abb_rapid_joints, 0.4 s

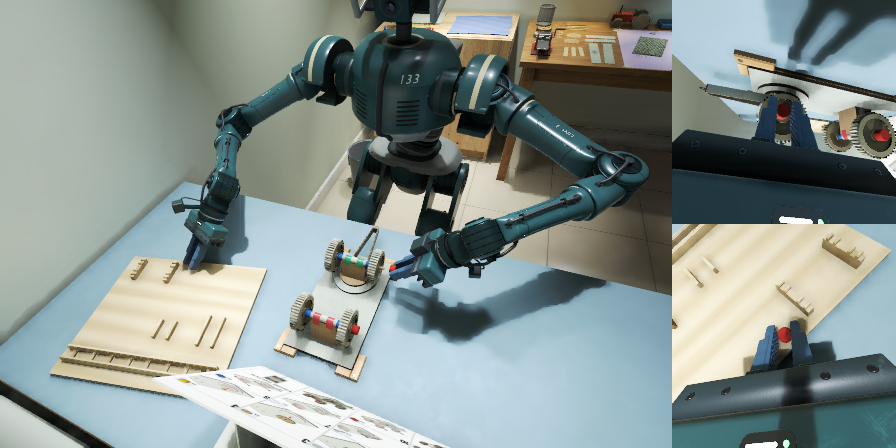R joints 58 45 -66 92 29 -67 -117, 630 -280 26, 69 -15 -70, -22 -98 0, 17. L joints 62 68 -70 108 113 -56 -54, 442 194 69, 11 -70 -71, 99 16 0, 17. Torso joints 335. Base. Camera 921 402 712, -58 -43 -69, -53 84 -9
T_ROB_R: MoveAbsJ [58.1,45.2,-65.9,92.3,29.0,-66.6,-117.1], vmax, fine, tool0;
T_ROB_R: g_MoveTo 17.1;
T_ROB_L: MoveAbsJ [61.7,67.9,-69.6,107.8,113.5,-56.4,-54.3], vmax, fine, tool0;
T_ROB_L: g_MoveTo 17.0;
Set_torso [335.0];
Set_base [0.0,0.0,0.0];

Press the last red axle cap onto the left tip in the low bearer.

T_ROB_R: MoveAbsJ [60.6,45.3,-64.6,94.0,32.2,-70.8,-117.8], vmax, fine, tool0;
T_ROB_R: g_MoveTo 0.0;
T_ROB_L: g_MoveTo 0.3;
